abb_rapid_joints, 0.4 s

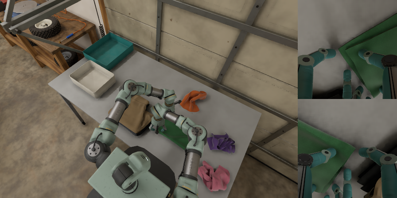R joints 88 -11 -106 76 -116 91 150, 445 136 842, 1 -4 -100, 0 100 -4, 53, tips 0 -35 147, 30 17 147, -30 17 147. L joints 98 20 -125 77 -91 69 -60, 576 137 841, 0 -5 -100, 0 -100 5, 53, tips 0 34 147, 30 -18 146, -30 -17 147. Torso joints 349. Base. Camera 1 -114 1959, 45 33 -83, 59 -81 0
T_ROB_R: MoveAbsJ [88.3,-10.6,-106.0,76.3,-115.8,91.4,150.0], vmax, fine, tool0;
T_ROB_R: g_MoveTo 53.1;
T_ROB_R: Set_thumb [0.0,-34.6,146.6];
T_ROB_R: Set_index [30.0,17.3,146.9];
T_ROB_R: Set_middle [-29.7,17.4,146.7];
T_ROB_L: MoveAbsJ [98.2,20.1,-124.8,77.0,-90.7,69.3,-59.9], vmax, fine, tool0;
T_ROB_L: g_MoveTo 53.1;
T_ROB_L: Set_thumb [0.0,34.3,146.7];
T_ROB_L: Set_index [29.9,-17.6,146.3];
T_ROB_L: Set_middle [-29.9,-17.4,146.8];
Set_torso [349.2];
Set_base [0.0,0.0,0.0];

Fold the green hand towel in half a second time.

T_ROB_R: MoveAbsJ [87.7,-10.6,-106.3,76.0,-116.1,91.0,150.0], vmax, fine, tool0;
T_ROB_R: g_MoveTo 53.3;
T_ROB_R: Set_index [29.5,17.5,146.8];
T_ROB_R: Set_middle [-29.8,17.5,146.7];
T_ROB_L: MoveAbsJ [97.7,20.0,-124.9,77.0,-90.9,68.9,-59.6], vmax, fine, tool0;
T_ROB_L: Set_thumb [0.0,34.2,146.6];
T_ROB_L: Set_index [30.1,-17.6,146.3];
T_ROB_L: Set_middle [-30.0,-17.4,146.7];
Set_base [0.1,0.0,0.0];
